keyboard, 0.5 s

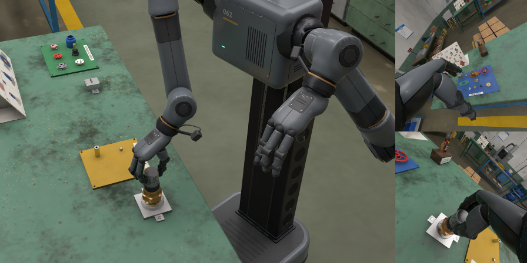R -104 985 1028, 1 100 -1, -88 0 -48, 32, tips 16 22 123, 26 71 124, 6 70 124, -14 43 56. L 186 676 788, 0 100 0, 73 0 68, 96, tips 17 13 122, 29 -106 123, 6 -107 125, -18 -107 121. Base. Camera 1106, 1 63 78, 100 -2 0

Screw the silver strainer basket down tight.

R> w2 e30 x15 index 0 -1 0
